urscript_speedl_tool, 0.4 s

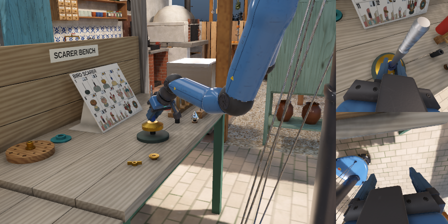R 418 338 1641, 0 100 0, 34 0 94, 94. L -72 365 1232, -41 71 57, 81 0 58, 23. Base. Camera 464, 0 27 96, 100 2 0

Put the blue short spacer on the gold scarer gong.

speedl(in_tool([0.000, 0.000, 0.000, 0.00, 0.00, 0.00]), a=5) # right
rq_move(0) # right
speedl(in_tool([-0.007, -0.001, 0.010, 0.00, 0.00, 0.00]), a=5) # left
rq_move(223) # left
set_base([0.000, 0.000, 0.000])
